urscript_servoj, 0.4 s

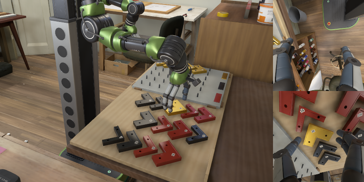R joints 14 11 84 40 -90 96, 542 -263 948, 0 0 -100, -32 -95 0, 95, tips 0 -57 146, 12 56 147, -12 56 146. L joints -11 -51 133 1 -106 -3, 136 202 956, 26 -10 -96, -94 22 -27, 126, tips 0 75 145, 12 -74 147, -12 -74 147. Torso joints 801. Base. Camera 713 -1052 1420, -35 81 -48, 91 41 3
servoj([0.2447, 0.1901, 1.4604, 0.6975, -1.5794, 1.6820]) # right
rq_move(63) # right
set_thumb([0.000, -0.057, 0.146]) # right
set_index([0.012, 0.056, 0.147]) # right
set_middle([-0.012, 0.056, 0.146]) # right
servoj([-0.1942, -0.8881, 2.3130, 0.0132, -1.8490, -0.0515]) # left
rq_move(0) # left
set_thumb([0.000, 0.075, 0.145]) # left
set_index([0.012, -0.074, 0.147]) # left
set_middle([-0.012, -0.074, 0.147]) # left
set_torso([0.801])
set_base([0.000, 0.000, 0.0000])

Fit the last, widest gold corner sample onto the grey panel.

servoj([0.2415, 0.1865, 1.4448, 0.6971, -1.5628, 1.6726]) # right
rq_move(62) # right
set_base([0.000, 0.000, 0.0001])
